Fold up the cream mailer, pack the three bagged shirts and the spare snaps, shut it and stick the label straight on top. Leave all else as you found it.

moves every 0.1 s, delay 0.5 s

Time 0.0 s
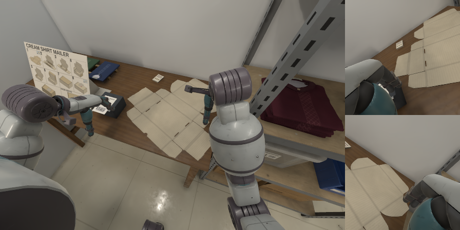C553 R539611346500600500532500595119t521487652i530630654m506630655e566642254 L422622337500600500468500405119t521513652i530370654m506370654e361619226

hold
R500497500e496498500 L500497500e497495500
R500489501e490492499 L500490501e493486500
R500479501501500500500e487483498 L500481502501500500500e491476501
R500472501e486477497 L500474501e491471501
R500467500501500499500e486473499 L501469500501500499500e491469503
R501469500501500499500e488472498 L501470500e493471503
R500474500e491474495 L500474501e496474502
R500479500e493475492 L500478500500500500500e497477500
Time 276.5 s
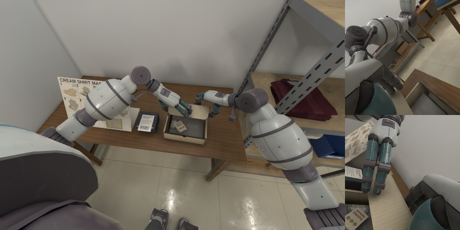C553 R542640366481597516433475570062t521517653i529601655m506599655e622627246 L505639362531595509414524544107t521506654i530379654m506377655e384620305

R498510488503493504500 L498514490503503503500t499499499
R498511489503493504500t500501500 L498515490503503504500
R498512490502493504500 L498516491504503504500m500504500
R498513491501493503500t500501500 L498516491504503504500
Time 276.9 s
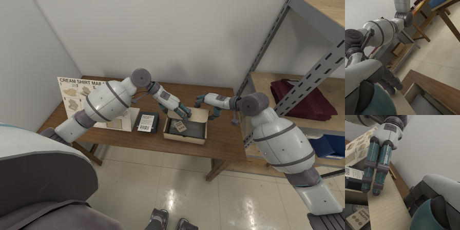C553 R541642362474595518429469563066t521515653i529602655m506600655e623628241 L504643357529595510416521550107t521506654i530379654m506377655e382620303

R499512492501493502500 L499516492504502504500
R499512493501492502500 L498516494504502505500t499499501m499504500
R500513493501492502500 L498517495504502505500m499504500
R500513494500492502500 L498516496504502505500
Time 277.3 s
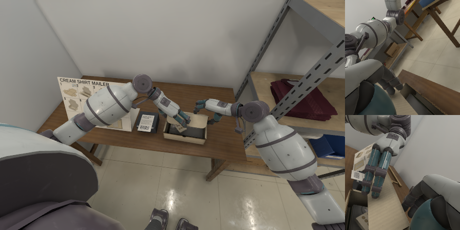C553 R541646358468593519426463556066t521514653i529601655m506600655e624629235 L503648354526596513417515554107t521506653i530379654m506377655e381620301

R500513495500493501500 L498515496503501504500
R500511497500494500500t501501500 L498513497503500504500
R500510497500494500500 L498512498503500504500t500499500
R500508497499495500500 L499510498503500503500
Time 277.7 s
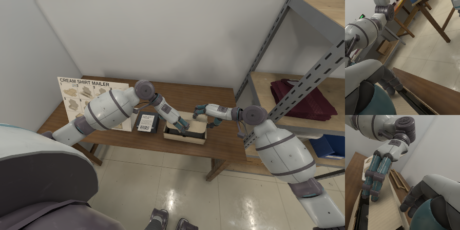C553 R540652354463591517421459546066t521514653i530602655m506600655e624629233 L502656351520596518419506558107t521506653i530379654m506378654e380620300

R500507498499496499500 L499509499502500502500t501501500
R500504499 L499506500502500502500
hold
hold
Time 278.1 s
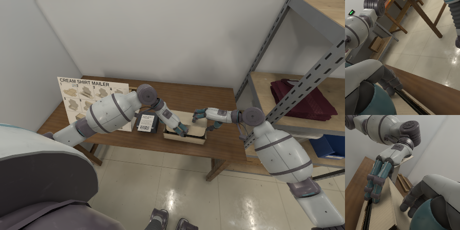C553 R540655353461591514418458540067t521514653i530602655m506600655e623630234 L501660350515596521419500559106t521505653i530379654m506379654e380620299

R500501500 Lm500502501
hold
hold
Lm499502500
